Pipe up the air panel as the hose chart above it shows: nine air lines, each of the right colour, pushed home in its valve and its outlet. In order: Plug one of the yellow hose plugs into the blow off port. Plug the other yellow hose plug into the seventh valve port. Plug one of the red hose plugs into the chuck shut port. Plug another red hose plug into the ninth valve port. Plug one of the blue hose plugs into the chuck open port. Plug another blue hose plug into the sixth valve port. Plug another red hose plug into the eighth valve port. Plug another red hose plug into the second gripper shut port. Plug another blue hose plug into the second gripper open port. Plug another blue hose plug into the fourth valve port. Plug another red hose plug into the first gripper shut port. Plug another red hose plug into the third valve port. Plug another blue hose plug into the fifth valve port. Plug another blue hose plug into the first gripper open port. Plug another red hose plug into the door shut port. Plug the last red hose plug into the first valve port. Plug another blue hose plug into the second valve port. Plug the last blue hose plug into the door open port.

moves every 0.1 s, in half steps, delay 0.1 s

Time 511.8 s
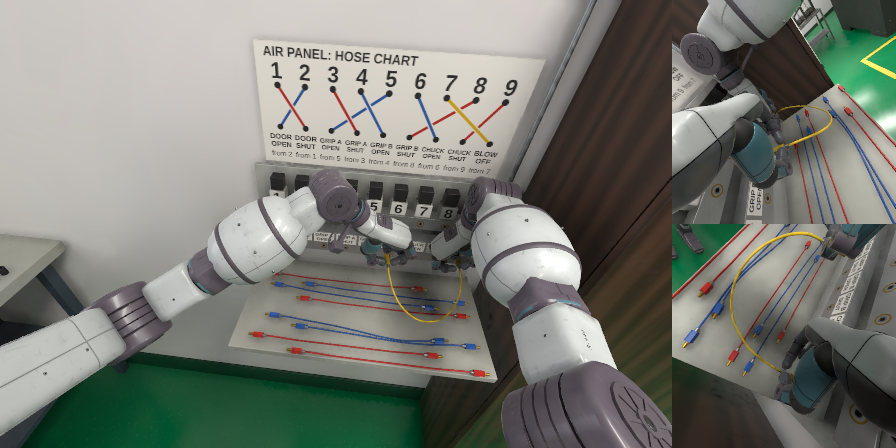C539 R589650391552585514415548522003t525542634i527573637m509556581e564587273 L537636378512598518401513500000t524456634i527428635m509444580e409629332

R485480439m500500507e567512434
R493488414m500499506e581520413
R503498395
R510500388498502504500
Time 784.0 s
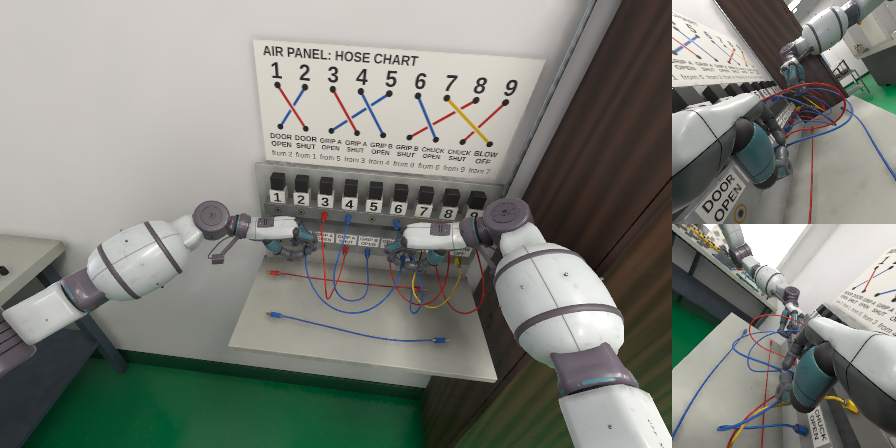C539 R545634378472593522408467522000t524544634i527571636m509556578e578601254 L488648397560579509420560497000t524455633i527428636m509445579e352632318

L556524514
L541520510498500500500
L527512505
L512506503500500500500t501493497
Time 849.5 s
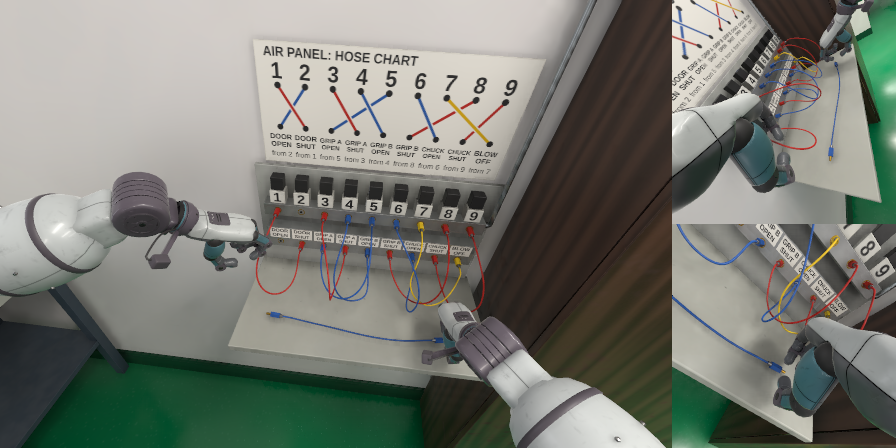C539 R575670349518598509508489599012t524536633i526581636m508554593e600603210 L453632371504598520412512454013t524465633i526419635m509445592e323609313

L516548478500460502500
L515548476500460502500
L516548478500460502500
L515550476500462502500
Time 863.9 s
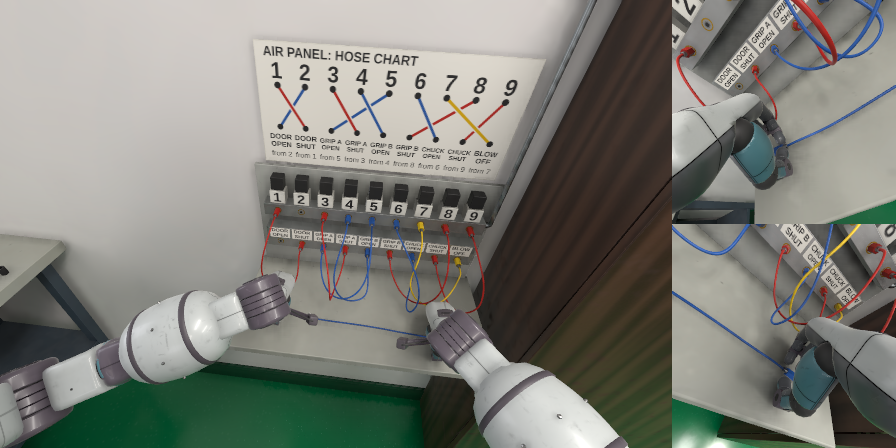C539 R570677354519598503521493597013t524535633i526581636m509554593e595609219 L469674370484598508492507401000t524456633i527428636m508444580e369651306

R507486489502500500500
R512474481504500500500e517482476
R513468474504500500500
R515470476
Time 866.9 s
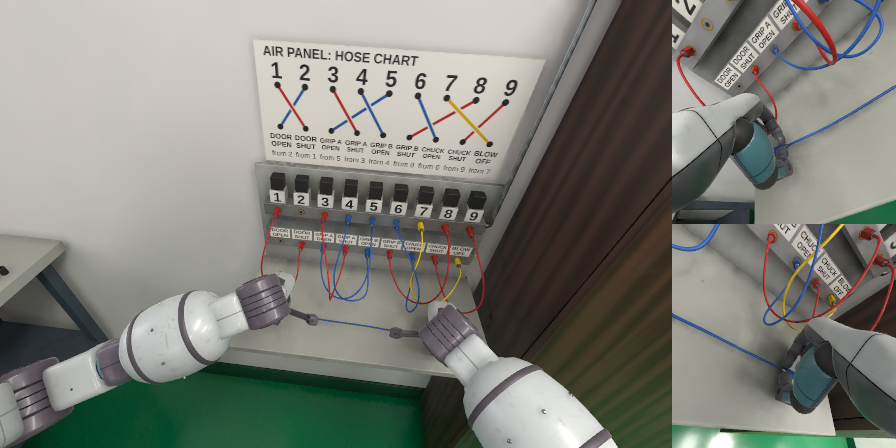C539 R571677354519598500535493593000t524543633i527573635m509554593e593611221 L469674370484598508492507401000t524456633i527428636m508444580e369652306

Rm500500496
Ri500497499
R500498500
R500492500t500503499m500500499
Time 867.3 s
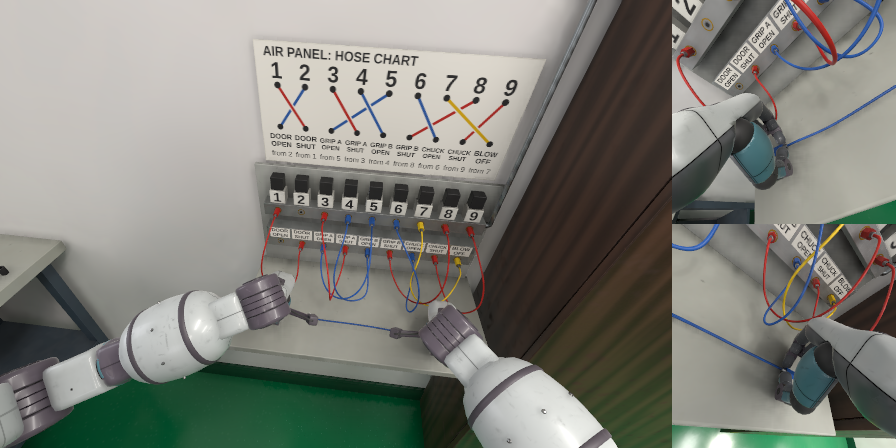C539 R571677354519598500535493593000t524543633i527572635m509554588e593611221 L469674370484598508492507401000t524456633i527428636m508444580e369652306

R500486500
R500478500t500503499i501496498m500500499e506484501
R500474500t500504499m500500498
R500478500i501495498m500500497
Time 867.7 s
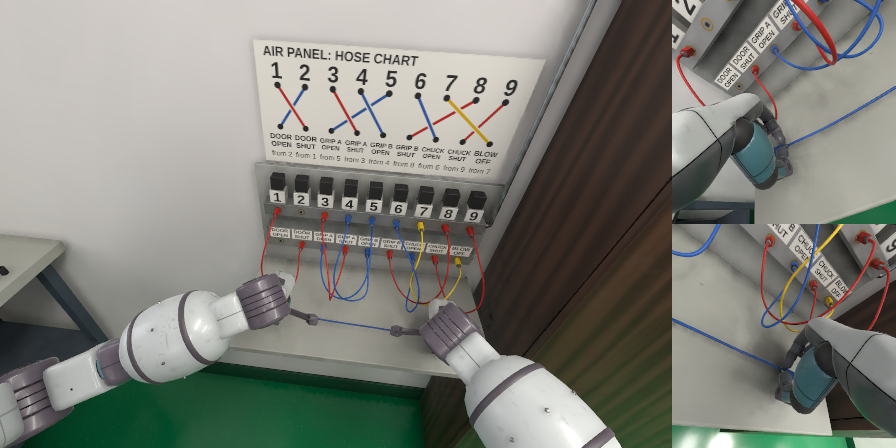C539 R571675354519598500535493593000t524544633i527572635m509554587e594610221 L469674370484598508492507401000t524456633i527428636m508444580e369652306

Rt501505498
Rt501506498i501494497m500500498
Ri501493497m500501498
Rt500507497i501493496m500501497
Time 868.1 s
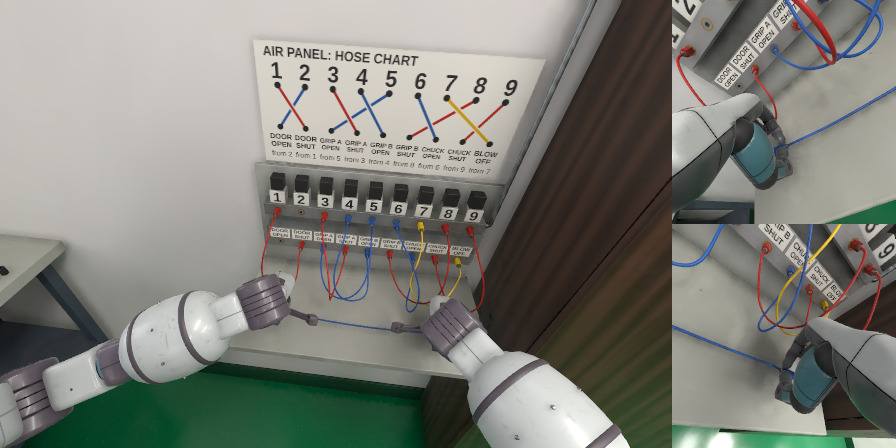C539 R571672354519598500535493593000t525544633i527572636m509554584e594609222 L469674370484598508492507401000t524456633i527428636m508444580e369652306

hold
Rt501508497i502491496m500500497
hold
hold
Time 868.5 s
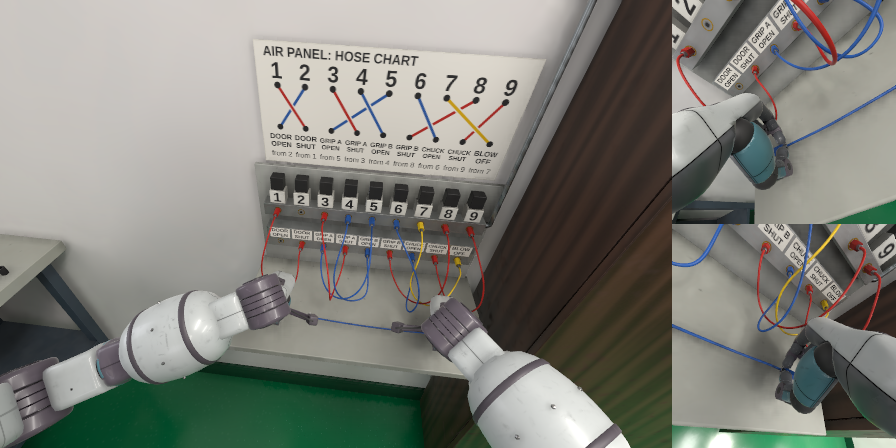C539 R571672354519598500535493593000t524544633i527572636m509555581e594609222 L469674370484598508492507401000t524456633i527428636m508444580e369652306

R500492498 L500492496t501496499i501504498
R499480492t501509496i501491495 L499480490
R498464480500498500500 L497464476500502500500
R496454464500494500500 L496452460500506500500
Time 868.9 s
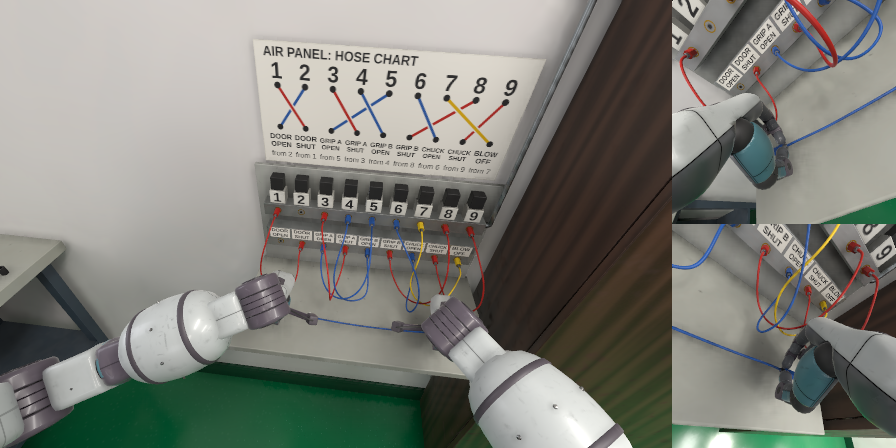C539 R571670353519598500535493593000t525544633i528571636m509555579e595608221 L469672369484598508492507401000t525456633i527428636m508444580e369651306

R496448460500488500500 L495448456500514500500t500496498m500500499
R494448462500478500500 L498448460500522500500t500495498i501506498
R491448475500470502500e528458463 L501448474498530500500t500494497i501506497e470474517
R492448485500464502500 L502448486498536500500t501493497i501507496e466466524
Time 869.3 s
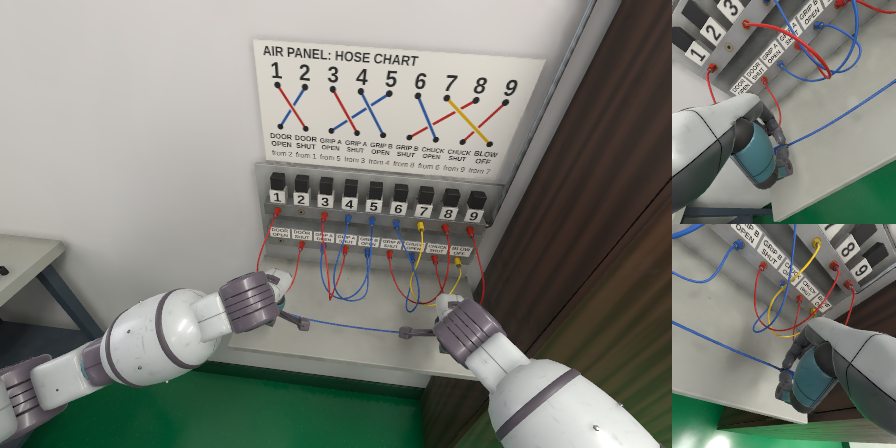C539 R570660346519598503527492596000t525544633i527571636m509555579e599603214 L468662361485598510483508402000t525456633i527428636m508444579e366650307

R488446497500460502500 L502450496500538498500t501492496i501508495
R476452503500460502500 L496458498502538496500t501491496i501509495
R457456511502460504500 L488468503503536492500
R438460519503460506500 L483480508505536487500
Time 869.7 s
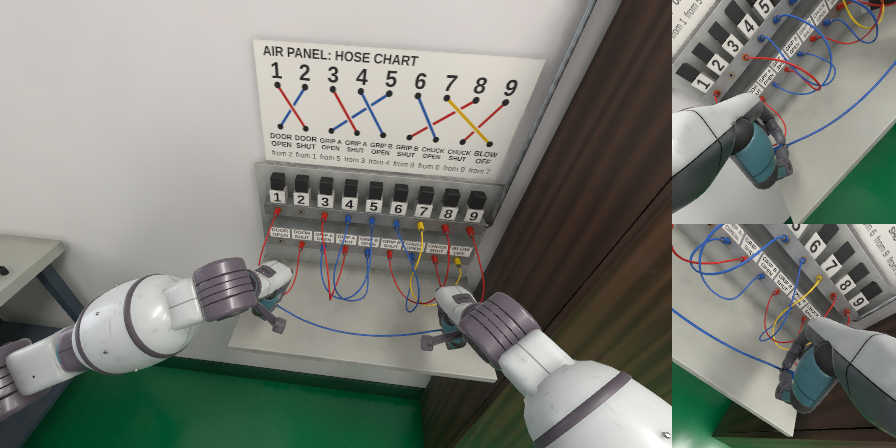C539 R567650345518598508500492600000t525544633i527571636m509555579e603595209 L468652359489598514458508410000t524455633i527428636m508444579e357643310

R424464526505460506500 L475488513506534485500
R419464531505460508500 L471492515506532483500
R417468531505460508500e492488539 L471494515506532481500
R417468531507460507500e491486543 L473496515508534479500
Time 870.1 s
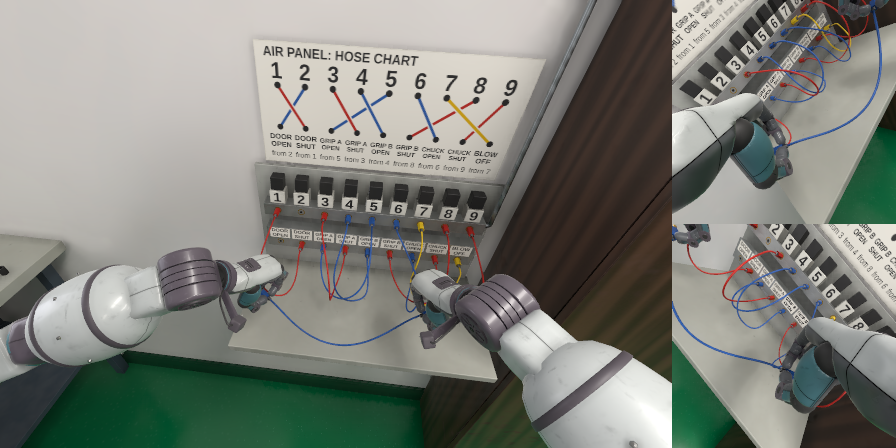C539 R553642350511598515473489596000t525544633i527571636m509555579e603592213 L465649362501598520439516423000t524455633i527428636m508444579e341636307

R415468533507460507500 L471496515508534481500
R417466533507460507500 L472496517508532481500
R417466533507460507500 L472494517508532481500
R417468533505460508500 L472496517506534481500
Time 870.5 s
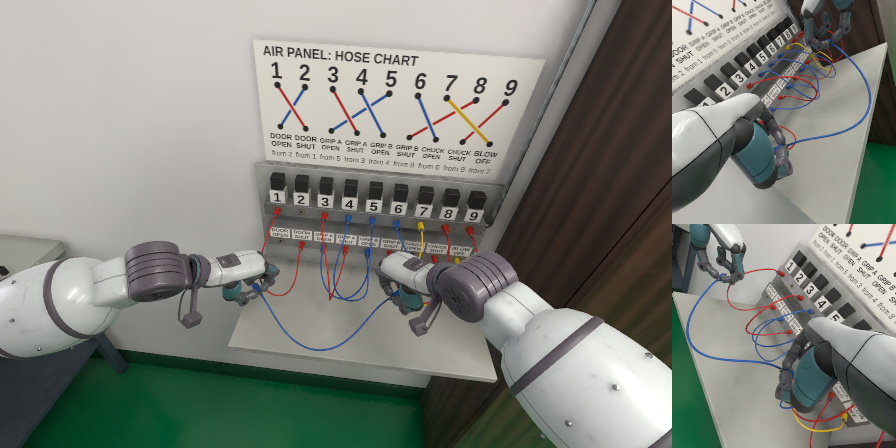C539 R535635356502598521448483584000t525544633i527571636m509555579e600590223 L460648365517596523425528440000t524455633i527428636m508444579e323624302

R417468533505462508500 L472496517506534481500
R419468533505462508500 L472496519508532479500
R431474528505466508500e470506554 L476498517506528481500e459396513
R446480522505474506500 L480496516504522485500e474406519
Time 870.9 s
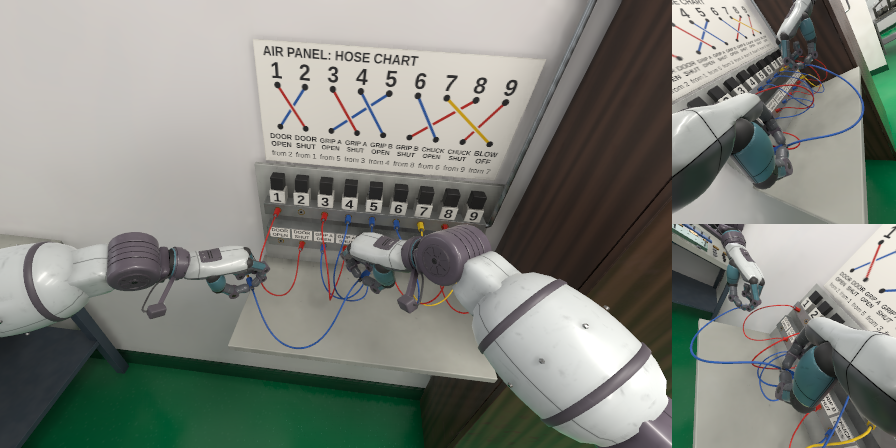C539 R518629363492597524428478565000t525544633i527571636m509555579e594592235 L455647367534591522418540460000t524455633i527428636m508444579e310605301

R460482517504480504500 L483496514503516490500
R461484514502482504500 L485498510503514492500
R459482515502480504500 L485500512503514492500
R456482517502480504500 L483498512503516492500t501492497i502508496m500500499
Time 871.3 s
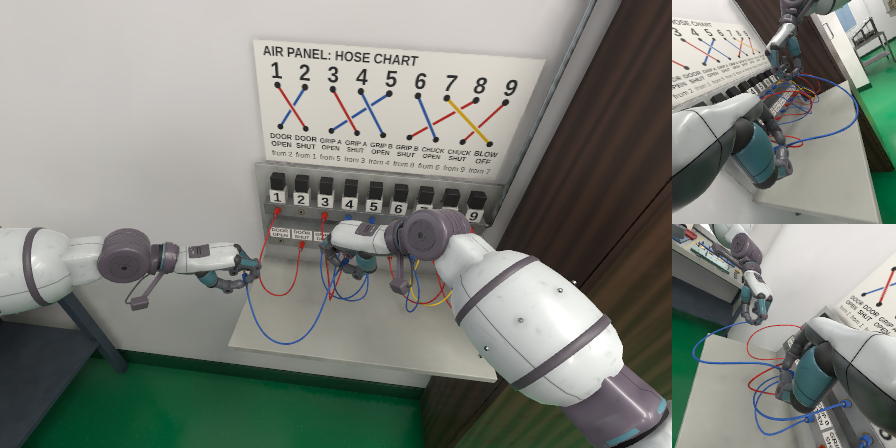C539 R507625367485596525418474552000t525544633i527571636m509555579e589593244 L452646370544588520417548473000t524455633i527428636m508444579e306591303

R454484519502480504500 L485500512503518492500t500493497i501507496
R454484521504480504500 L485498512505518489500t501492496i502508495e504552479
R448480524504474504500 L486498520505520487500i502509495e514578476
R443478528504472504500 L483496532505522487500i502509495
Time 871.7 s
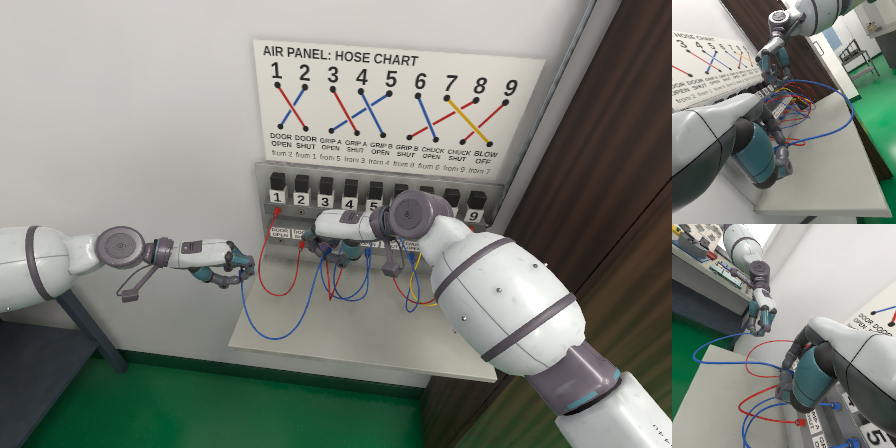C539 R498621371479595525413470538000t525544633i527571636m509555579e583595252 L449645372552584516417554484000t524455633i527428636m508444578e306596301

R454482537502478504500e450494558 L490500551505520489500
R470488541502486502500 L498498573503514494500
R490494541 L508500588
R502500538500498500500 L516504593
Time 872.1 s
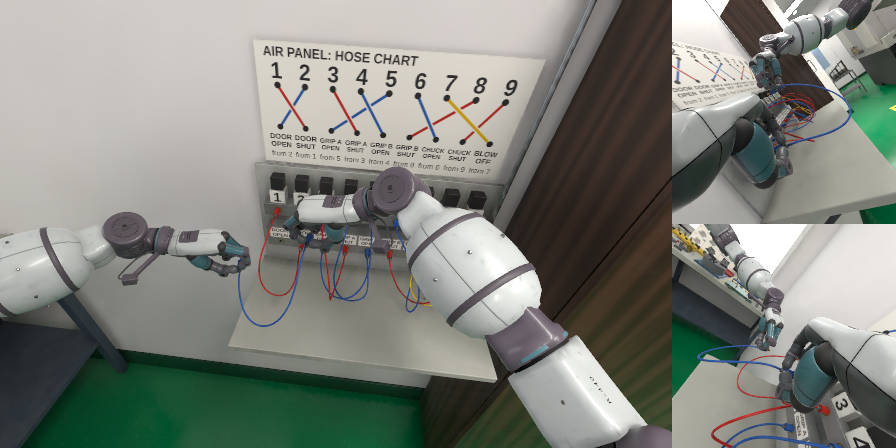C539 R488617378473593523408468523000t525544633i527571636m509555579e573594263 L447644382560579512421561497000t525455633i527428636m508445578e314613300

R507500531 L527508582e566528549
R502498522 L537512562498500500500e561522544
R501500510 L549520539
L557526524498500502500
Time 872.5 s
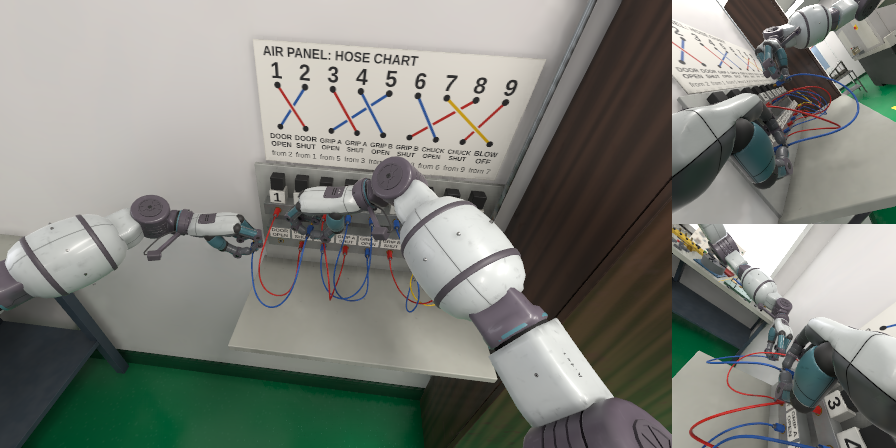C539 R489617384472593522408468522000t525544633i527571636m509555579e569593268 L453646398560579510421561498000t525455633i527428636m508445578e328620310

L560528516498502502500
L556524514
L545522509498500500500
L529512509
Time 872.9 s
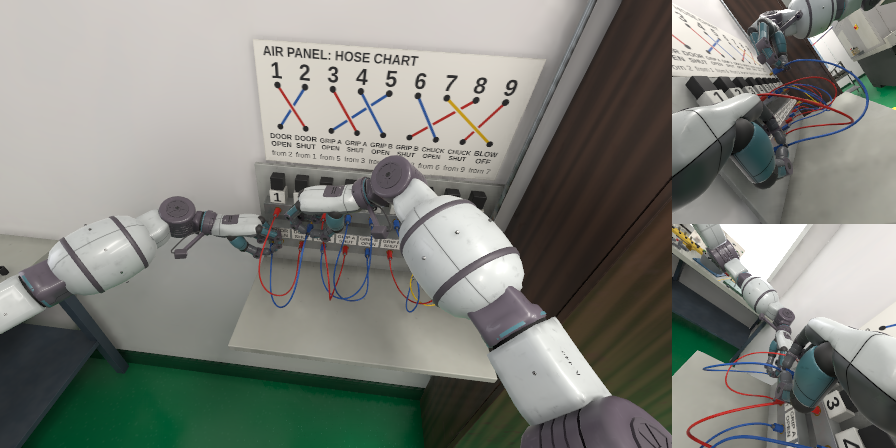C539 R489617385473593523408468522000t525544633i527571636m509555579e568593268 L465652402560580508420560498000t525455633i527428636m508445578e340625315

L515506504i501508496
R498498500t501508497i502490494m500501499 Lt500496498i501505497
Li501504498
hold
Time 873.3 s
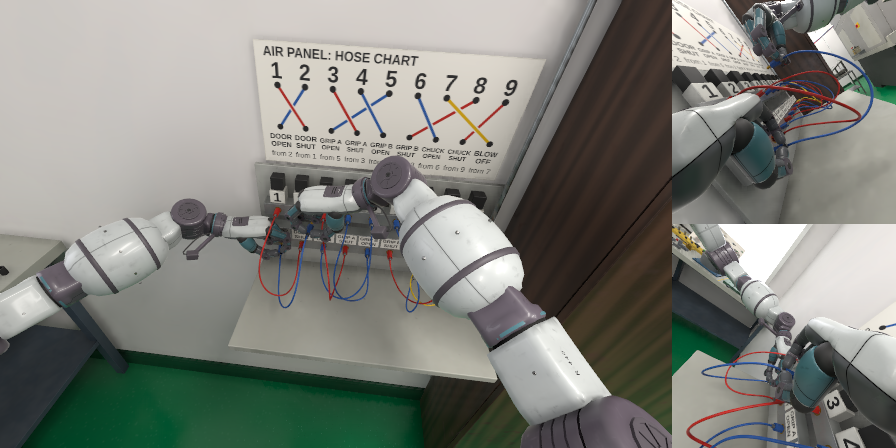C539 R489617385473593523408468522000t525544633i527571636m509555579e568593268 L469654403560580507420560497000t525455633i527428636m508445578e343627317

Li500504498
hold
L496498502
L495496507502500500500
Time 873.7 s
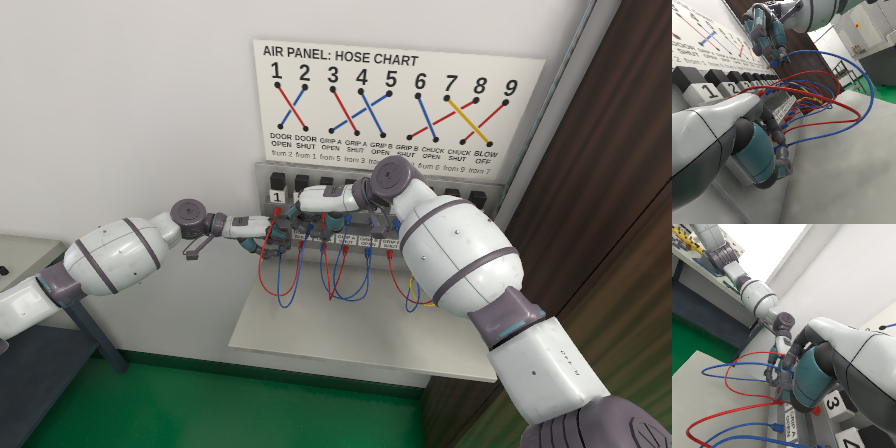C539 R489617385473593523408468522000t525544633i527571636m509556578e568593268 L469653403560580507420560497000t524455633i527428636m508445578e343627316

L497496508
L501498508
hold
hold
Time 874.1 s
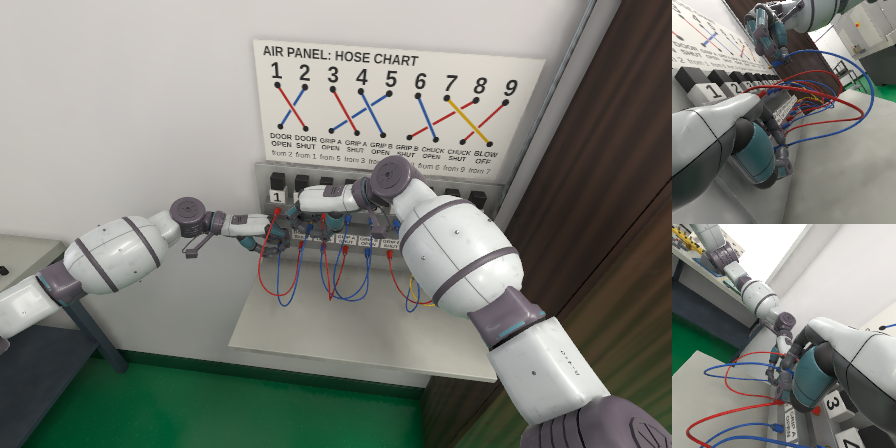C539 R488617385473593523408468522000t525544633i527571636m509556578e568593268 L468653405560580508420560498000t524455633i527428636m508445578e344627317

L496498500
L494496501
L494496501
L496496500
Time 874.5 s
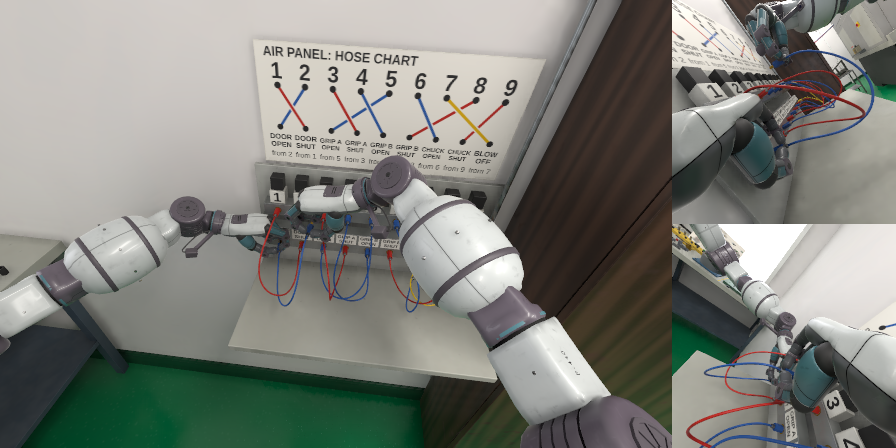C539 R489617385473593523408468522000t525544633i527571636m509556578e568593268 L468653405560580508420560498000t524455633i527428636m508445578e344627317

L500498500
L502502502t500495498i501506497
L506504501t500496498i501505497
L506506499t500495498
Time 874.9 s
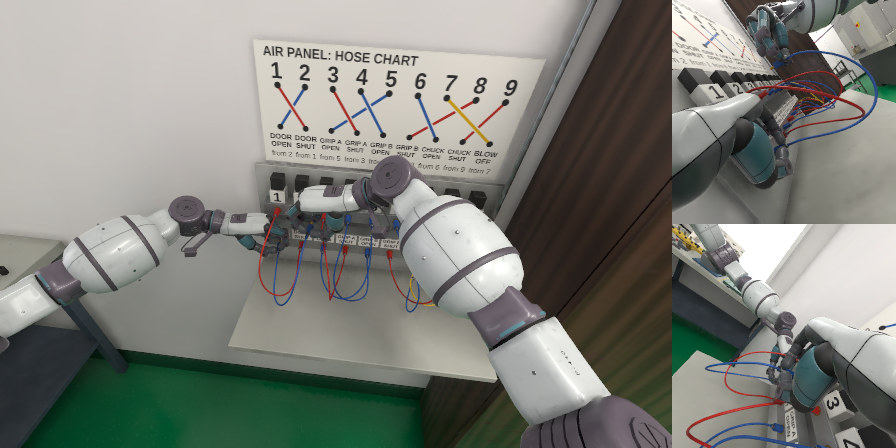C539 R489617385473593523408468522000t525544633i527571636m509556578e568593268 L468652405560580508420560498000t524456633i527428636m508445578e344627317

L506506499t500496498
L506506499
L502502502
L498498502e494492503
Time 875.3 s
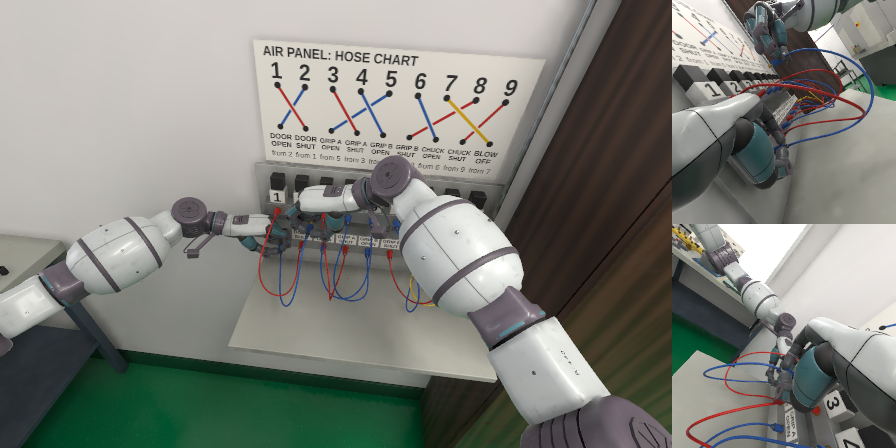C539 R489617385473593523408468522000t525544633i527571636m509556578e568593268 L469653405560580508420560498000t524456633i527429636m508445578e345627317

L494496503
R500500500 L494496503
L496496502t500495498
Lt500494497i501506497
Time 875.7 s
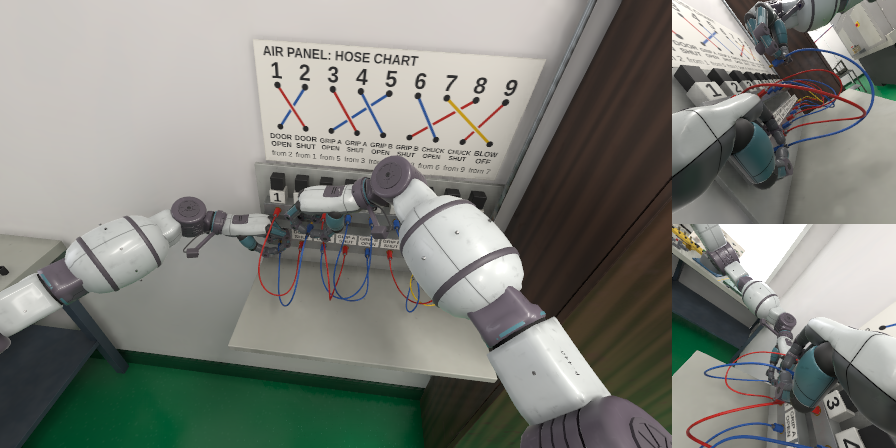C539 R489617385473593523408468522000t525544633i527571636m509556578e568593268 L468653405560580508420560498000t524456633i527429635m508445578e344626317

Lt500493497
Lt500492496i501507496
Lt501491496i502508496
Lt501489495i502510495
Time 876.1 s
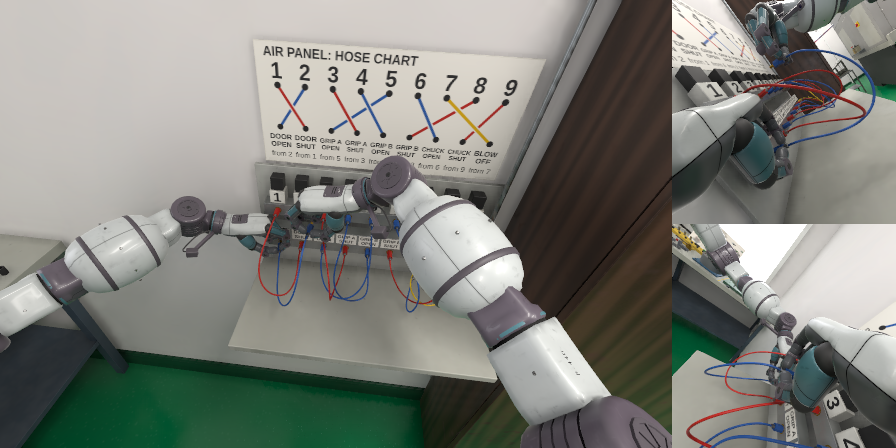C539 R489617385473593523408468522000t525544633i527571636m509556578e568593268 L468653405560580508420560498000t524456633i527429635m508445578e344626317

L500500504t502484491i503515491m500500501
L503500506t502483491i503516491
L501500508
L499498508500498500500
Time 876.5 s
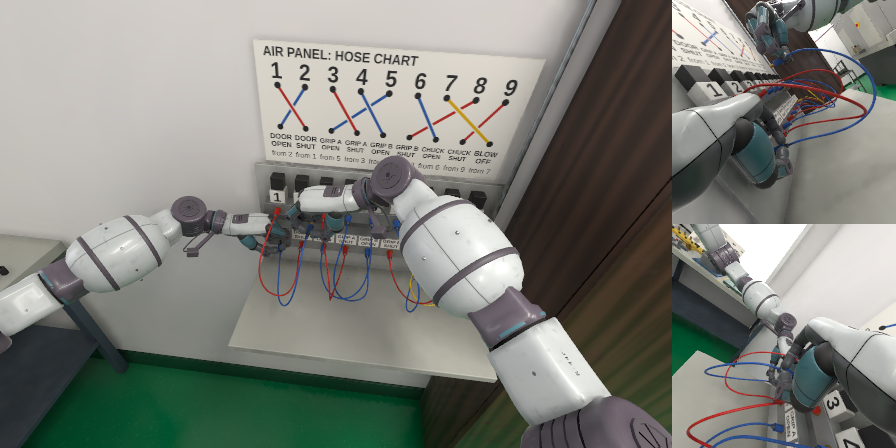C539 R489617385473593523408468522000t525544633i527571636m509556578e568593268 L468653406560580508420560498000t525455633i528429636m508445579e344626318

L497494508506494499500m500500499
L493490509512490499500
L491490511516490498500
L491490513514490498500
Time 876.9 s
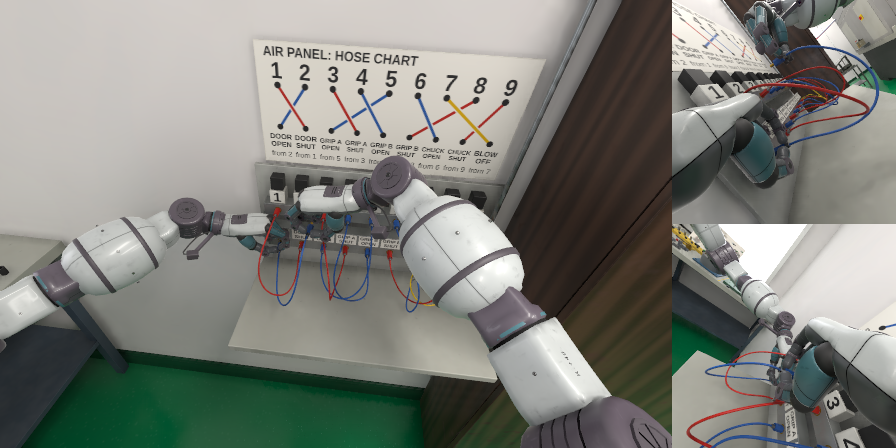C539 R489617384473593523408468522000t525544633i527571636m509556578e568593268 L468652406560579515420561497000t526455634i531430636m508445578e343626316

hold
L497494508504496500500
hold
hold
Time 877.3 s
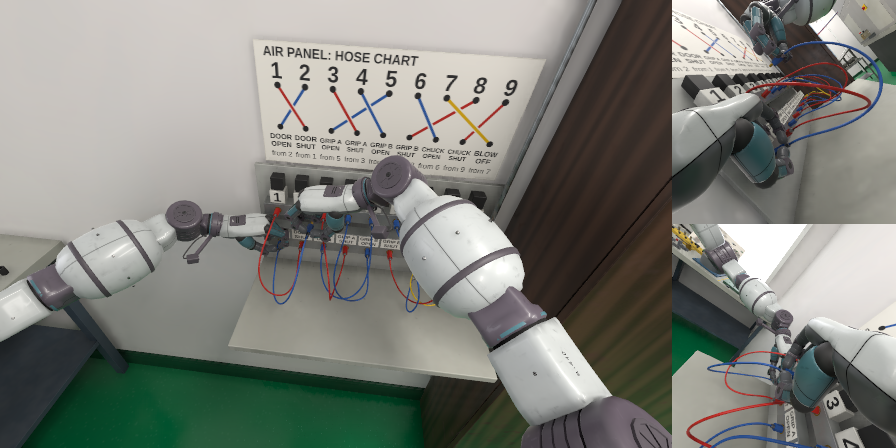C539 R489617385473593523408468522000t525544633i527571636m509556578e568593268 L467652407559578521421561498000t526455634i531429636m508445578e341627315

L497494506t500485492i499513492
L496496504t500494497i499505497
Lt500501500i501500500
L496498500500500500500i501500500
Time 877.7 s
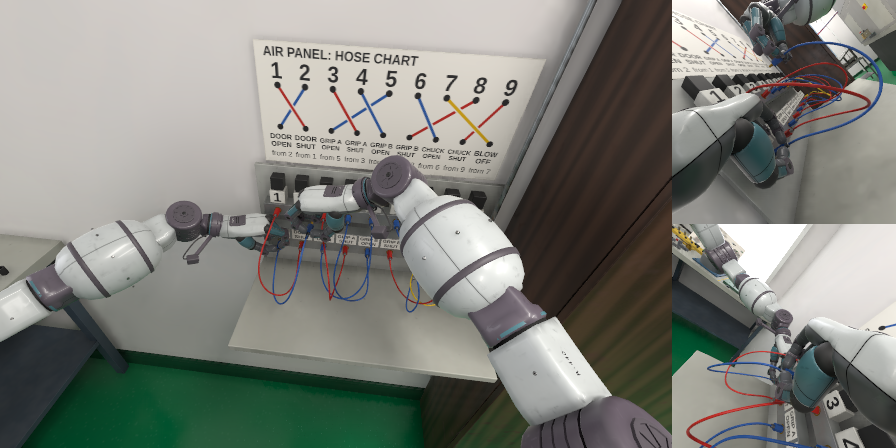C539 R489617385473593523408468522000t525544633i527571636m509556578e568593268 L467652407559578521421561498000t526456634i529429636m508445578e340627314

L499500490496504500500t500501500i501499500
L500502482492506501500t500501500
L501502476490508501500t500503500i501497500
L501500476490508501500i500496500m500501503
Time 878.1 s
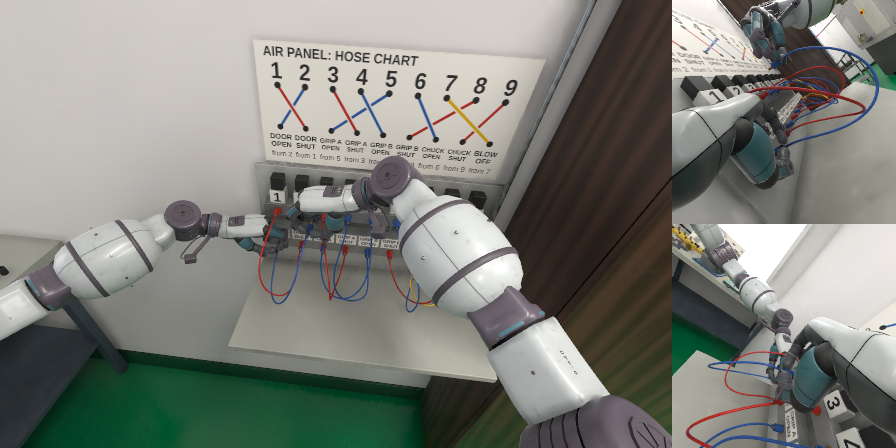C539 R488617385473593523408468522000t525544633i527571636m509556578e568593268 L467652405559579517421561498000t526457634i531428636m508445578e340626314

L500500484492506501500t499502499i498497499m500501507
Li497498499m500499509
Lm500500508
Lt499500500i498500500m500500507
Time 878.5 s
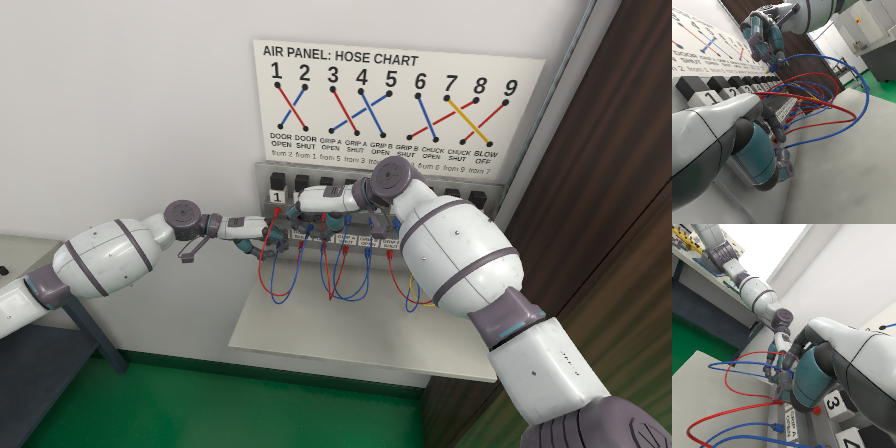C539 R489617385473593523408468522000t525544633i527571636m509556578e568593268 L467652402560580512420560498004t525459633i529424636m508445586e339626315

Li498500500m500501505
Lm500500504
L502498500
hold
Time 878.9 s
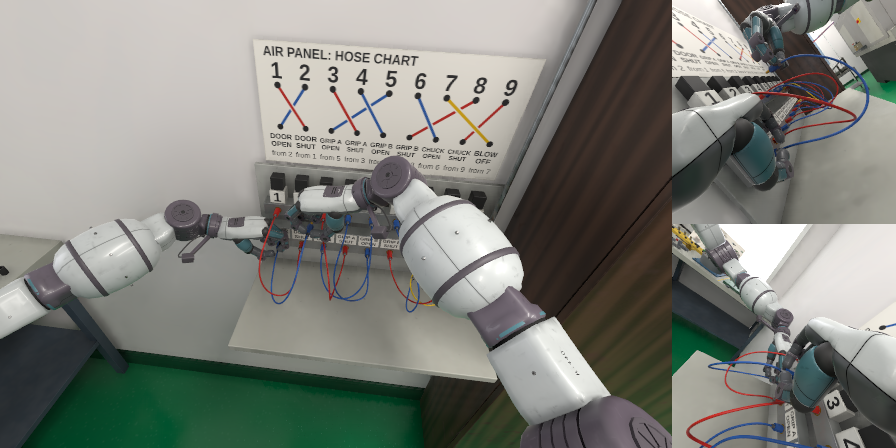C539 R489617385473593523408468522000t525544633i527571636m509556578e568593268 L467652402560580511420560498004t524459633i527424635m508446592e340626315

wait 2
Lt500496500i501504500
Lt500495500i501505500
Li501505500
L500500502500498498500t500496500i500505500
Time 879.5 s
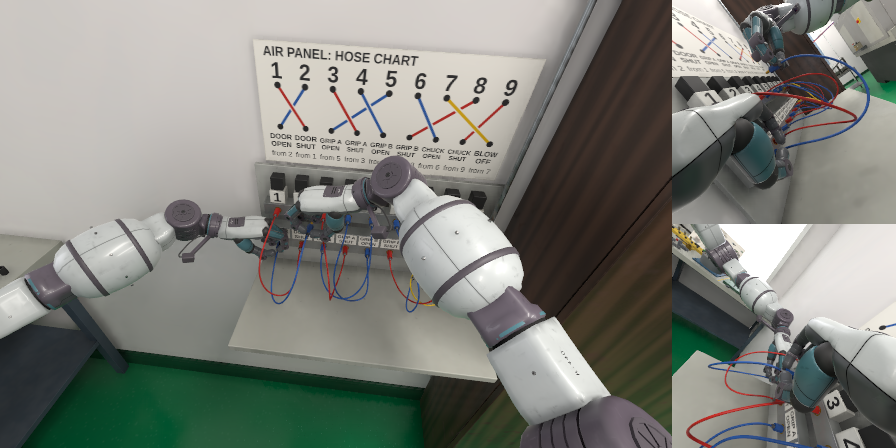C539 R489617385473593523408468522000t525544633i527571636m509556578e568593268 L467652402560580511420560498000t524456633i527428636m508445593e340626315

Lt500497500i500505500
L500500502t499497500i500505500
L501498508t500496500i501505500
L502498514t500496500i501505499
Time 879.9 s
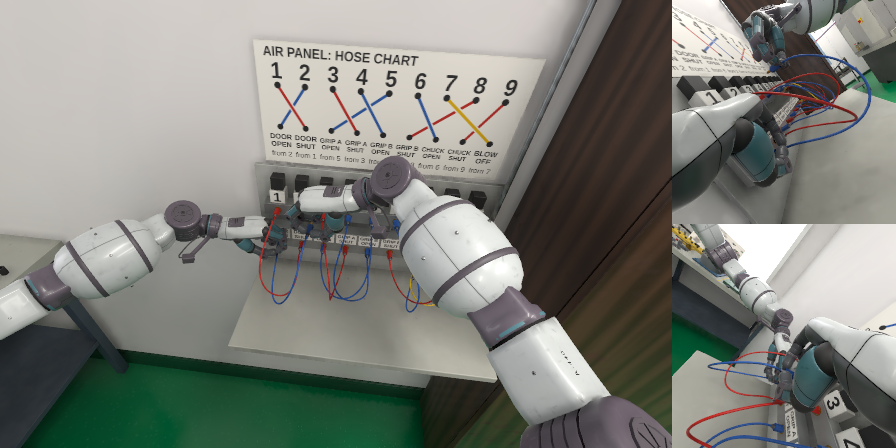C539 R489617385473593523408468522000t525544633i527571636m509556578e568593268 L467652402560579512421561497000t524453634i528433636m508445593e340626314

L502500518t499496500i501505499
L500500522t498499499i500501499
L499502528t498495497i500504497m500500499
L498502534m500500496
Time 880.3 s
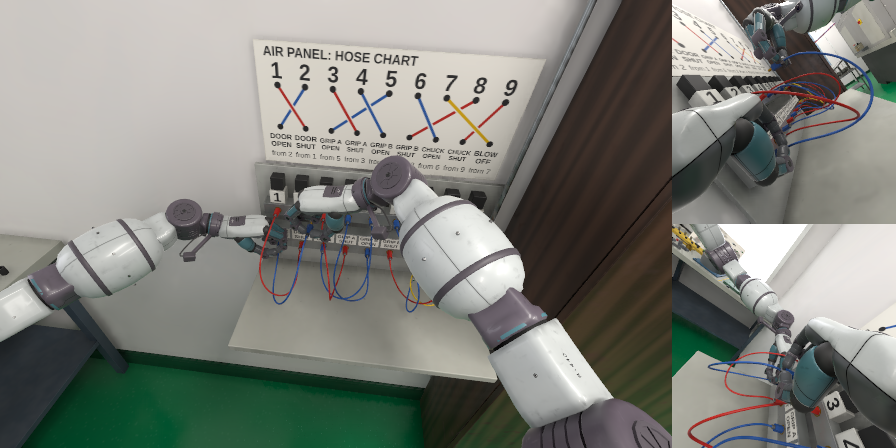C539 R489617384473593523408468522000t525544633i527571636m509556578e568593268 L468652403560579511421561497000t527453634i528435636m508445593e341627315

hold
Li501504498m500500496
Lm500500497
hold
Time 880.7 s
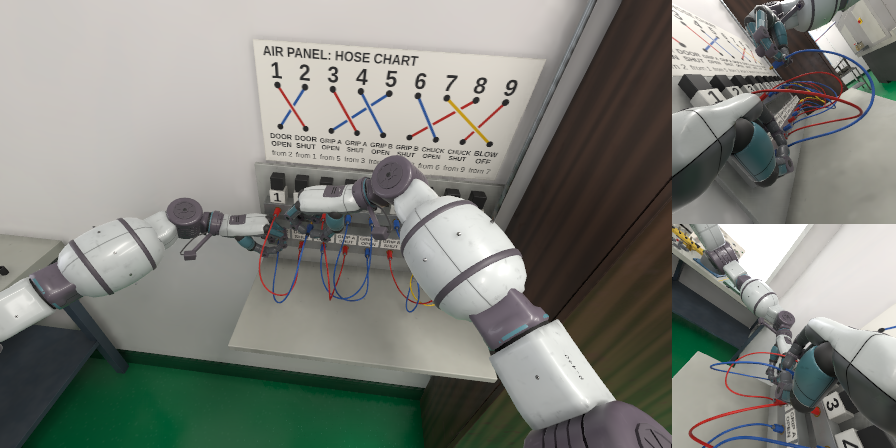C539 R489616384473593523408468522000t525544633i527571636m509556578e568593268 L467651404560579512421561497000t527453633i528436635m509445588e342627316

hold
hold
L498504520
L498504518t498497499i500500499m500500501e501492506
